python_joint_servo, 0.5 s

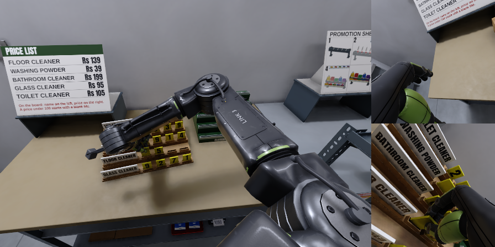R joints 95 22 -112 98 54 -94 95, 525 -150 86, -7 -34 -94, 93 -36 6, 1, tips 15 39 124, 24 54 125, 6 54 125, -10 40 63, -21 39 57. L joints 97 63 -60 115 79 -97 48, 450 277 335, 0 0 -100, -100 0 0, 96, tips 15 12 123, 21 -106 124, 4 -106 125, -13 -107 122, -28 -104 102. Torso joints 411. Base. Head -36 40. Camera 93 -48 570, 62 -45 -64, -59 -81 0
right.servo_j([1.662, 0.385, -1.949, 1.708, 0.943, -1.635, 1.659])
right.gripper.move(0.001)
right.move_thumb(0.015, 0.039, 0.124)
right.move_index(0.024, 0.054, 0.125)
right.move_middle(0.006, 0.054, 0.125)
right.move_ring(-0.010, 0.040, 0.063)
right.move_little(-0.021, 0.039, 0.057)
left.servo_j([1.691, 1.101, -1.056, 2.012, 1.379, -1.702, 0.840])
left.gripper.move(0.096)
left.move_thumb(0.015, 0.012, 0.123)
left.move_index(0.021, -0.106, 0.124)
left.move_middle(0.004, -0.106, 0.125)
left.move_ring(-0.013, -0.107, 0.122)
left.move_little(-0.028, -0.104, 0.102)
torso.move(0.411)
base.move(0.000, 0.000, 0.000)
head.move(-0.625, 0.698)

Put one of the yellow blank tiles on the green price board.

right.servo_j([1.839, 0.659, -1.920, 1.910, 1.006, -1.665, 1.519])
right.gripper.move(0.000)
right.move_thumb(0.017, 0.049, 0.120)
right.move_index(0.023, 0.049, 0.123)
right.move_middle(0.006, 0.048, 0.123)
right.move_ring(-0.010, 0.041, 0.058)
right.move_little(-0.021, 0.040, 0.054)
left.servo_j([1.693, 1.099, -1.055, 2.012, 1.379, -1.704, 0.841])
